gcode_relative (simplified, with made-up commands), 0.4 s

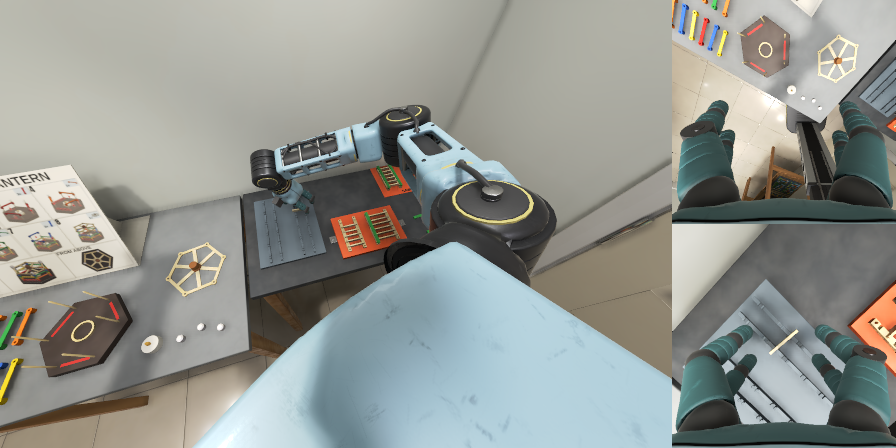R 504 -300 871, 11 -36 -93, -97 -26 -1, 64, tips 19 -40 131, 19 40 131, -19 41 131, -19 -40 131. L 534 250 1180, 0 0 -100, 0 -100 0, 112, tips 19 66 131, 19 -66 131, -19 -66 131, -19 66 131. Base. Head -47 57. Camera 103 -51 1432, 38 -40 -84, -73 -69 0

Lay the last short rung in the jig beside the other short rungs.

T1 G91 G1 X3.9 Y6.8 Z-4.4 A21.9 B2.9 C-23.8 S64.1
